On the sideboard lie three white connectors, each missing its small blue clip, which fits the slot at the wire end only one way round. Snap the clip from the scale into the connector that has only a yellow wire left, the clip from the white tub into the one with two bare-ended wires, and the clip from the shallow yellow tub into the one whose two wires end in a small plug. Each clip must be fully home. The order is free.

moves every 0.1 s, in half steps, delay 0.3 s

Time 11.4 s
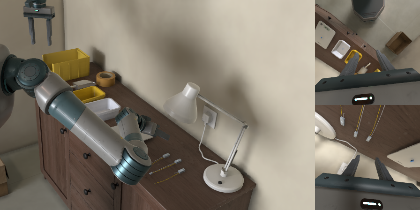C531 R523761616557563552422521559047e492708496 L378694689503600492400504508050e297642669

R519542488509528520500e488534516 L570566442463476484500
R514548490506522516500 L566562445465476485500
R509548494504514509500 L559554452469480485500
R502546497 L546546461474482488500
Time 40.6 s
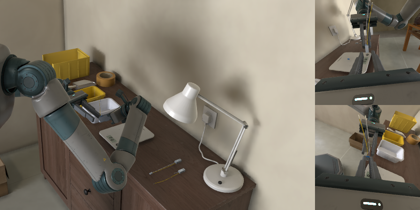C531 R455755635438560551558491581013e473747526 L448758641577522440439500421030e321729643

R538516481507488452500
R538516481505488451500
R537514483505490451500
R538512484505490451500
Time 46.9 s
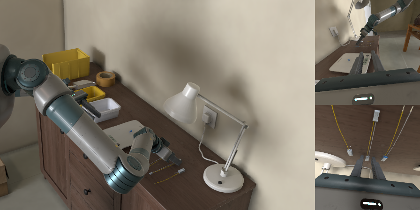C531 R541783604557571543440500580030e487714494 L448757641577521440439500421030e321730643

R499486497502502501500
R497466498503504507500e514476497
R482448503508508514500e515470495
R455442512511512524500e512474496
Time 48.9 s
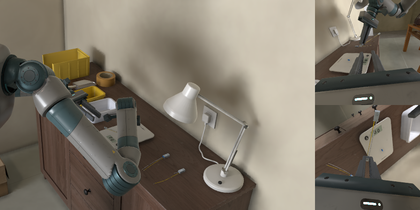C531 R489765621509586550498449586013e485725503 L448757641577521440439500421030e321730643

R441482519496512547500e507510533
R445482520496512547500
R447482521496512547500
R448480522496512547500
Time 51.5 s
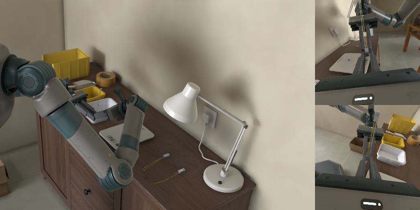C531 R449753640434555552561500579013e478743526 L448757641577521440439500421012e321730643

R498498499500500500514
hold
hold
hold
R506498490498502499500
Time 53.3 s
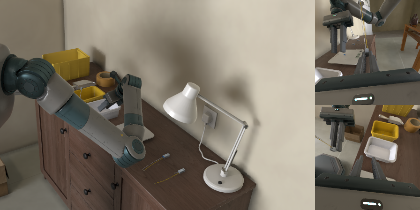C531 R451756663452576544570503571032e488735551 L425757641578521441439500421012e298734645

R442508622487510483500
R440508621487510483500
R441506619487510483500
R439508618485508483500
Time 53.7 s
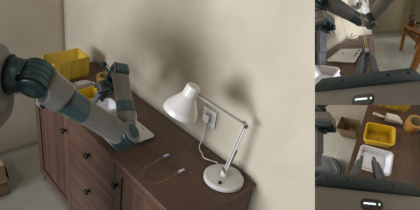C531 R443758684460583539573503568032e482736577 L420757641577521440439500421012e291734644

R443518616485508483500
R445534609486508484500
R455556585488508485500
R471578553493506489500
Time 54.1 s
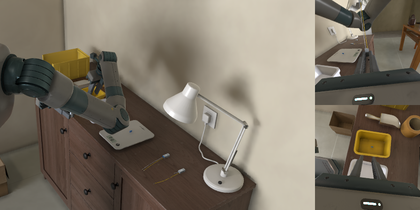C531 R434760704470589533577502564032e471733601 L419757641577521440439500421012e291734644

R486584522495504492500
R495576504
R497554498499502497500
hold
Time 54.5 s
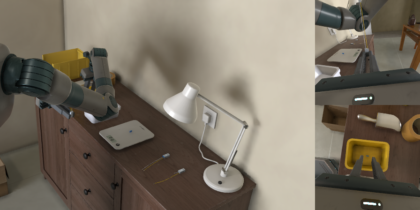C531 R427770718478594528579500561032e458728617 L419757641577521440439500421012e291734644

hold
hold
R497498498
hold
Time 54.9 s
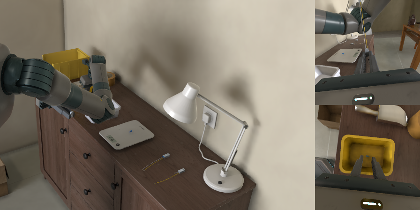C531 R427779718480594527580500560032e455731617 L420757641577521440439500421012e291734644

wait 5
R498500499500500500492
R497504501
R496506502
R496508502
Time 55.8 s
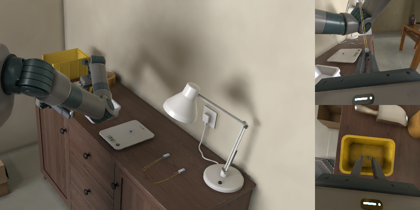C531 R427779718480594527580500560032e454731617 L420757641577521440439500421012e291734644

R496506502
R496508502
R494508501
R494508501
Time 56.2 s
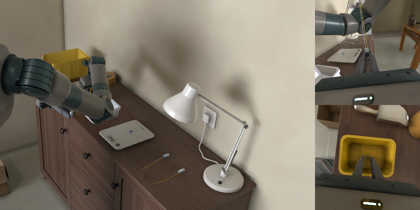C531 R427780718480594527580500560024e454732617 L420757641577521440439500421012e291734644

R496508502
R497506501
R498504499
R498502499
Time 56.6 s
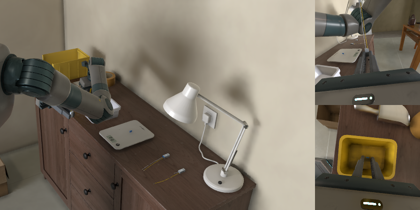C531 R426782719480594527580500560024e453732617 L420757641577521440439500421012e291734644

R499502497
R498502499
R499504497
hold
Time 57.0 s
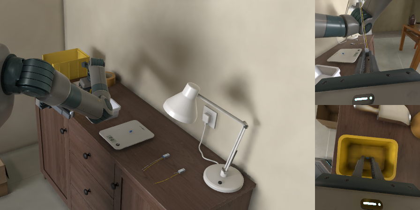C531 R426783719480594527580500560024e452732617 L419757641577521440439500421012e291734644

R498498499
hold
hold
hold
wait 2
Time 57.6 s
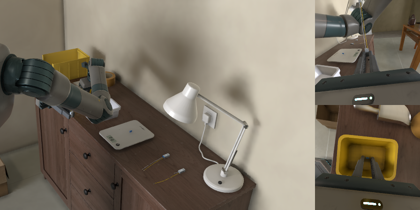C531 R426783719480594527580500560024e452732617 L419757641577521440439500421012e291734644

R499496497
hold
hold
R498496499500500500476
hold
R497496498
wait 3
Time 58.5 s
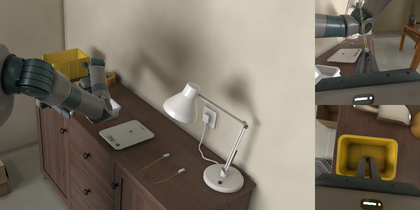C531 R426783719480594527580500560012e452732617 L420757641577521440439500421012e291734644

R499476497502498501500
R499452497
R499422497502496501500
R500402496502496501500
R507390478502494504500
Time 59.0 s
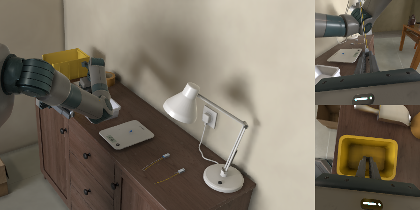C531 R426782719480594527580500560012e452732617 L419757641577521440439500421012e291734644

R517392454502494504500
R532414423504492505500e563496457
R545442399504492505500e574508431
R553466382504490505500e580518411
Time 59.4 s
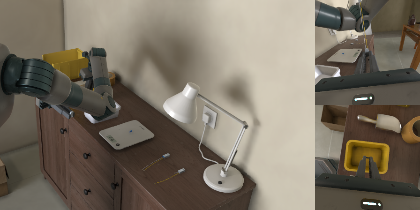C531 R427766718478593528578500562012e455729619 L419757641577521440439500421012e291734644

R555476376503490507500e578518400
R556480374501490506500
R556480374501492506500
R556482374502492504500
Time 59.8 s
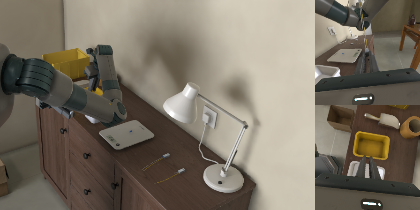C531 R434756702474592530575499566012e467730608 L420757641577521440439500421012e291734644

R554482373504490505500 L501498498
R554480373504490505500 L515498498
R556480374503490507500 L537496497
R556480374503490507500 L566496497
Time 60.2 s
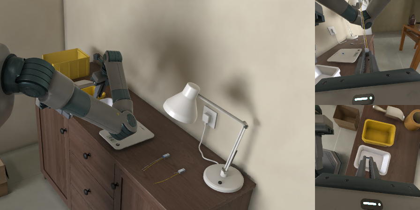C531 R444753682471590531572500569012e479732590 L419757641577521440439500421012e291734644

R556480374503490507500 L588498496
R554480373504490505500 L602498496
R550480376504490505500 L601496498
R528486385504490505500 L587496498
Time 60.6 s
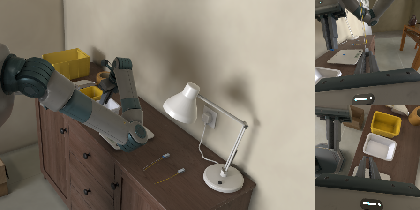C531 R453750661466588532569500573012e490730568 L427757641577521440438500421012e296734644

R504492401504490505500 L568496498
R476498433502490504500 L546498498
R459504467502492504500 L526498500
R452504498 L512498500
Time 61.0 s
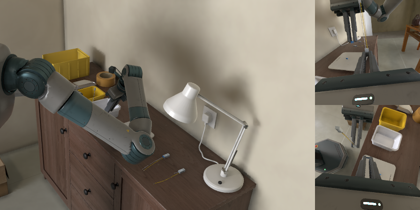C531 R461747641462586533565500576012e496726545 L443757640577521439438500421012e314731643

R453506515e488520526
R461504520e490518531
R470506517 L499496497
R482504510
